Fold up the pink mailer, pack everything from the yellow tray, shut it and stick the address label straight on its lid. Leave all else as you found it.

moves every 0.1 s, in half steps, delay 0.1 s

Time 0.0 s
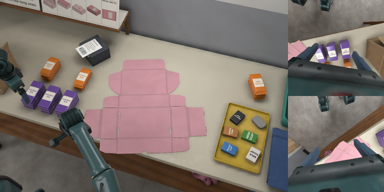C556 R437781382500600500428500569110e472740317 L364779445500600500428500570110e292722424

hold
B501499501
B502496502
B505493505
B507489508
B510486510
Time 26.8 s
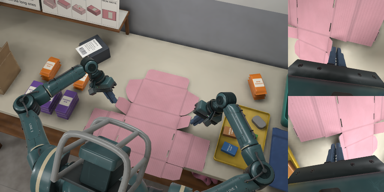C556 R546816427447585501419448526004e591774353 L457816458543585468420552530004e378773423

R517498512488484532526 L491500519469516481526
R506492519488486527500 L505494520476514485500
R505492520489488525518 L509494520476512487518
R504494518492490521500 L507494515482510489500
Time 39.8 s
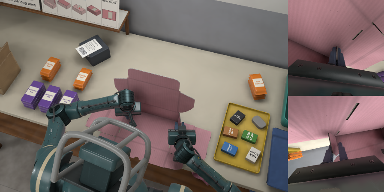C556 R531819428495551586400497496021e585809332 L474827442497598520400498495002e404794426

R522484505497444508504 L499522498e493500499
R519456513495454509500 L499522498498500501500e495502498
R512436517493466508500
R484450490480488505500
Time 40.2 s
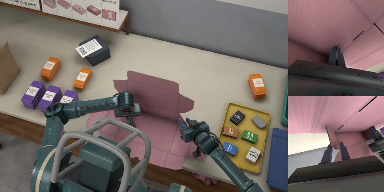C556 R535812430462552577408491461025e595790325 L474827442498597523400500494002e403793427

R452482453465510500493
R437508430458526495500
R439524420456534491489
R438534416456536489500
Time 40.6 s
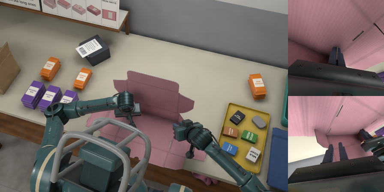C556 R526809419469569565405483472014e596786331 L474827442498597523400500494002e403793427

R433538416456536489496e460518606
R430536413456536489500
R429534411456536489500
R428538410456536489500e418500623
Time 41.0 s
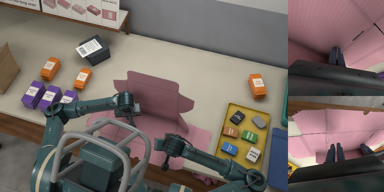C556 R511816401489588545401486503007e588790351 L474827442498597523400500494002e403793427

R432538412457534489493e417474612
R445530426465530490500e429462590
R456522443471524494500e443464563
R476512467481514498500e468480532
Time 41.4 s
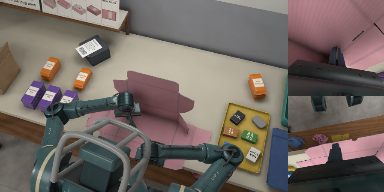C556 R498823384504598521404498528000e571787374 L474827442498597523400500494002e403793427

Re489492509
hold
R499502503500500500500
hold
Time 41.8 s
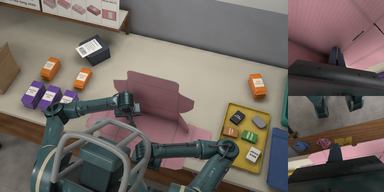C556 R496824381505599515405500532000e568784378 L474827442498597523400500494002e403793427

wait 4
R502502504
hold
hold
hold
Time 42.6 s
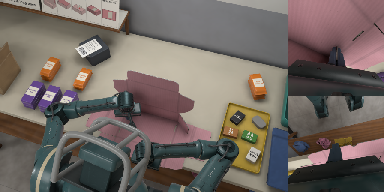C556 R496824381505599516405500532000e567784378 L474827442498597523400500494002e403793427

R500522504498500501500e501496497
R499542507e509494496
R500546511e508500494
R503534512
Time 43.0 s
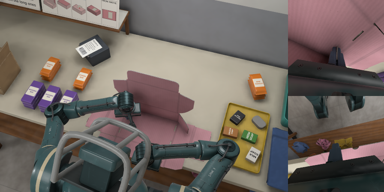C556 R496830382505599515405500532000e568783378 L474827442498597523400500494002e403793427

R504518514
R504504514
R505488515504500498500
R506474517509500496500
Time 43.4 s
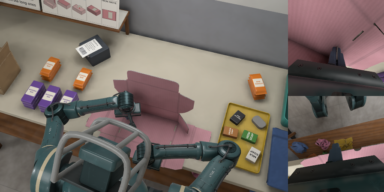C556 R497833385505599515405500532000e569784377 L474827442498597523400500494002e403793427

R507454525519500494500e497442517
R509438535525500493500e495422518
R510436546518502496500
R512442551511502504500
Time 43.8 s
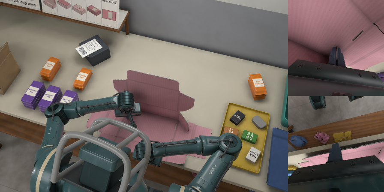C556 R499823389509596527405500532000e569774379 L474827443498597522400500493002e403793427

R516456559505500515500
R517472561503500527500
R515488561498498534500
R510502561494496536500
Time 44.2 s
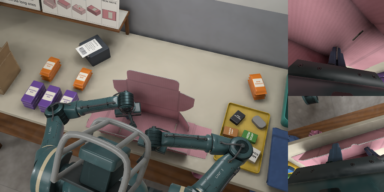C556 R501815400496596529406487532000e576771374 L474827443498597523400500493002e403793427

R508510562492496535500
R509516559495496533500
R510522550500498524500
R510528542501500513500
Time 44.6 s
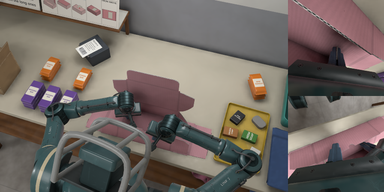C556 R503817411472593523411466530000e583777364 L474827443498597523400500493002e403793427

R509530535
R511532534
R513536534
R512538532 L501522493498506501500
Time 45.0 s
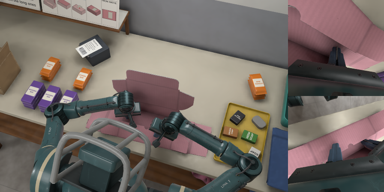C556 R505820416469592523412463529000e584780362 L474827443498597523400500492003e403793427

R512534527
L503522492
R508530518
R507526515
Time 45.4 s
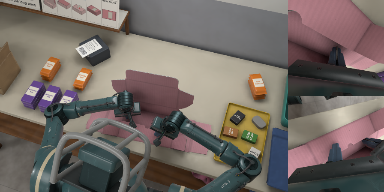C556 R505822417468592523412462529000e584781362 L474827443498597523400500491003e403793427

R503510497501504493500e498488505
R498490472502504486500e501478506
R493472442501504478500e494470516
R492464420503504472500e489464520
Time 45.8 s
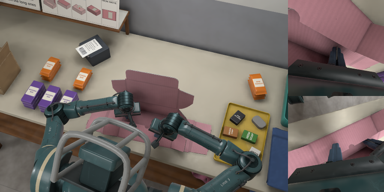C556 R505820414475593525410468530000e584779363 L474827443498597523400500491003e403793427

R509476413501504464500e488458523
R529492410498504461500
R546504413478500471500
R554502421461498482500
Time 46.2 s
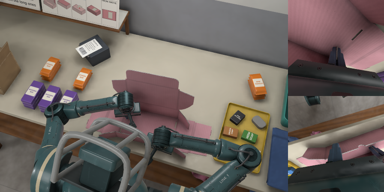C556 R508816395499597525406490532000e582772367 L474827443498597523400500492002e403793427

R550500436459500492500
R538498454467500495500
R522498475479500497500
R507500492
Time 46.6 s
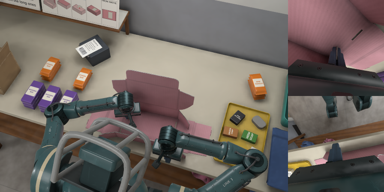C556 R517816383504600500405504532000e586770362 L474827443498597523400500492002e403793427

hold
hold
hold
R522510514500496500500
R545518530500492500500
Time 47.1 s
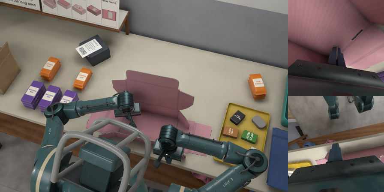C556 R517816383505600498405505532000e586770362 L474827443498597523400500492002e403793427

R563516546500490500500
R570510556502492499500
R557498568
R537488576501498502500
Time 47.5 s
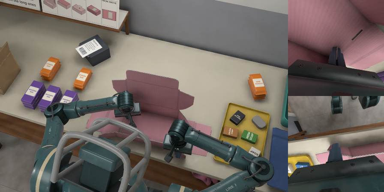C556 R529818391505600499404505527000e590771354 L474827443498597523400500492002e403793427

R502486576505500515500
R472494570509500529500e492508512
R453510570509500540500e491518513
R444524570508500542500
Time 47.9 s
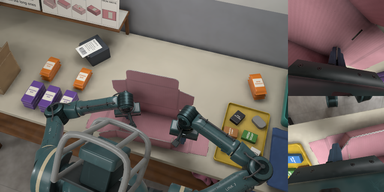C556 R531816406494600501404494526000e589772356 L474827443498597523400500492002e403793427

R433540541502498528500
R426546505496498511500
R435538479491498495500
R455524470492500488500
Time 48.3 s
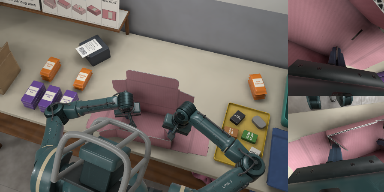C556 R517823415474597502407475525000e585778362 L474827443498597523400500492002e403793427

R471514476496500486500
R481510482497500488500
R490506492
R500502500
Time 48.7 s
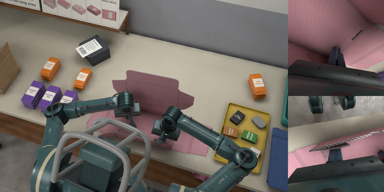C556 R510827410483599499405484526000e580779368 L474827443498597523400500492002e403793427

R517492514501500508500
R539482528505500515500
R561472527508500514500
R575464521511502506500
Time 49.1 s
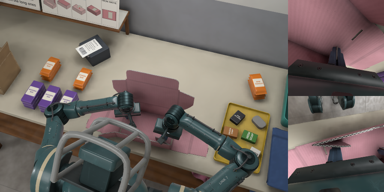C556 R513825412479598500406479525000e583779365 L474827443498597523400500493002e403793427

R586466516518504492500
R589474517525504478500e528468456
R584484521529506467500
R576492527532506464500
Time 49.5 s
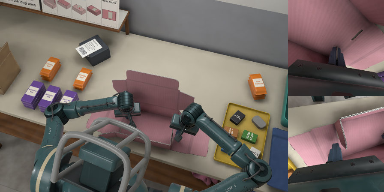C556 R530818416483598513405480524000e590774354 L474827443498597523400500493002e403793427

R574496537533504465500
R573494548534504469500
R562496553528504479500
R540500550519502489500
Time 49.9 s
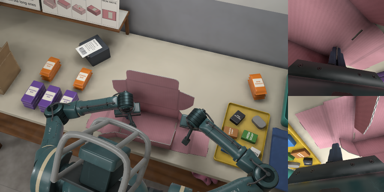C556 R546816423508593537403498525000e593772349 L474827443498597523400500493002e403793427

R502502539512500497500
R464502523503500501500
R443504504485500507500
R435506492471500513500
